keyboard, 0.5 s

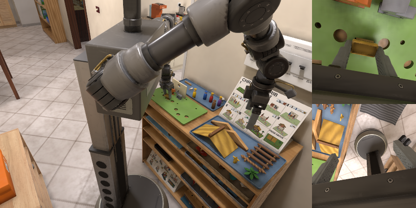R 364 452 556, 0 100 0, -34 0 -94, 110. L 117 807 1207, 16 99 3, 60 -7 -80, 47. Base. Camera 862, 2 59 80, 100 -4 0

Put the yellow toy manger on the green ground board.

L> a2 f3 w2 i2 q1 j1 x10
